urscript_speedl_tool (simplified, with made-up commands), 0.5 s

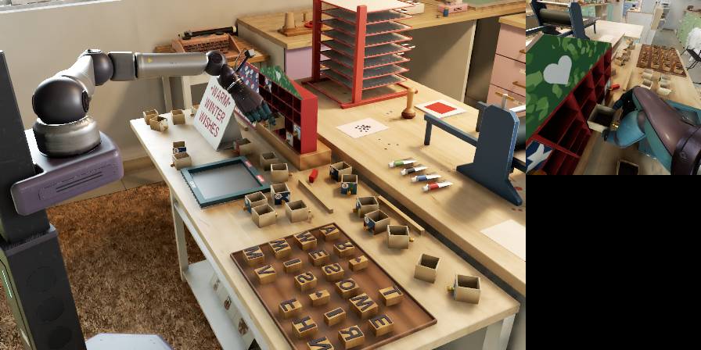R 0 657 1539, 48 84 24, 43 1 -90, 24, tips 14 19 124, 15 72 125, 7 45 63, -10 43 56, -22 42 51. Base. Camera 788, -1 49 87, 100 3 0

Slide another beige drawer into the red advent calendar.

speedl(in_tool([0.022, -0.001, 0.016, 0.00, 0.00, 0.00]), a=5)
rq_move(231)
set_thumb([0.000, 0.000, 0.000])
set_index([0.000, 0.000, 0.000])
set_middle([0.000, 0.000, 0.000])
set_ring([0.000, 0.000, 0.000])
set_little([0.000, 0.000, 0.000])
set_base([0.000, 0.000, 0.000])
